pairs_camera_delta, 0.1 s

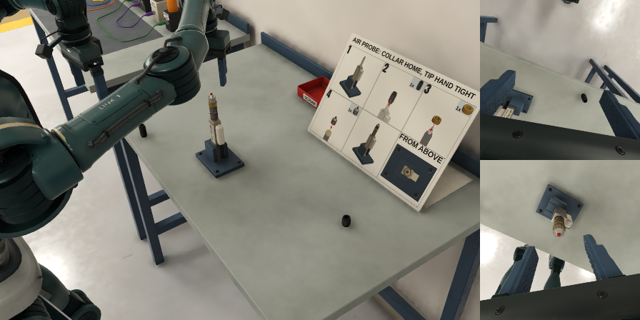R -75 -198 1199, 7 78 63, 95 14 -28, 60. L -346 -165 1143, 7 78 62, -66 -44 62, 110. Base. Camera 850, -7 -78 -62

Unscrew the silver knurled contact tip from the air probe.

R: position x=+1 y=+1 z=+2 rotation rx=+0.6 ry=+7.0 rz=+5.6 | L: position x=+0 y=+0 z=+0
